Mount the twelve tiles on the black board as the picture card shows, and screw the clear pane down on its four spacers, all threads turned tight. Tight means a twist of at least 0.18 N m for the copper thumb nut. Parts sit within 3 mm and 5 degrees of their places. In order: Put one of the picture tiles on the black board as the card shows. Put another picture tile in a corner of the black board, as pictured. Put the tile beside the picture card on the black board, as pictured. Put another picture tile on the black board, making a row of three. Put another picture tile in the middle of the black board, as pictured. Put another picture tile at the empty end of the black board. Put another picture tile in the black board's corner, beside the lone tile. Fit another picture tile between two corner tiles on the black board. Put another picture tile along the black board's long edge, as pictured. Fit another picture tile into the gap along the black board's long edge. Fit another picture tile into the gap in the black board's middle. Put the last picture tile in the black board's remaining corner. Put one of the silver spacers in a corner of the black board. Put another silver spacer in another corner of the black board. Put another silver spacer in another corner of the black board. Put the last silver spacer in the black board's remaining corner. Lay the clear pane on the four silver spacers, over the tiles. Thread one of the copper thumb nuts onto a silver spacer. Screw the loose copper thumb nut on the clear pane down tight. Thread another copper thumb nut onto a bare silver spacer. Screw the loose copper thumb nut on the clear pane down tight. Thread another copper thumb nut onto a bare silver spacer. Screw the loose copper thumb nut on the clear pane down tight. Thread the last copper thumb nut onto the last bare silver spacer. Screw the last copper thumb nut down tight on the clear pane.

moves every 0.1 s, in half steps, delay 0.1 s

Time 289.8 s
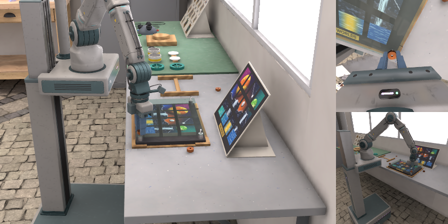C524 R477691632499600501543501410023e447563678

R499500503500624500500e547504528
R499500503500622500500
R499500503500622500500
R499500503500624500500
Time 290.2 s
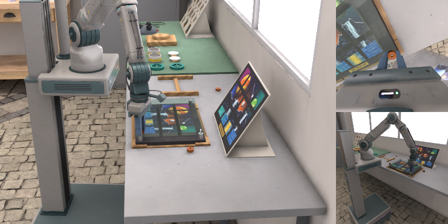C524 R477691632500600501457501410023e456563684

R499500503500624500500
R499502503500622500500
R499502503500622500500
R499502503500622500500
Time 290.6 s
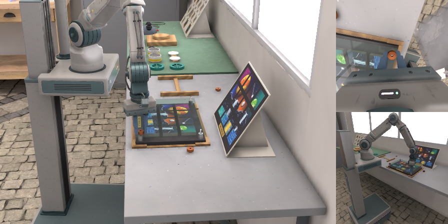C524 R477691632501600500403501476023e464565689

R499502503500624500500
R499502503500624500500
R500500504500622500500
R500500504500622500500
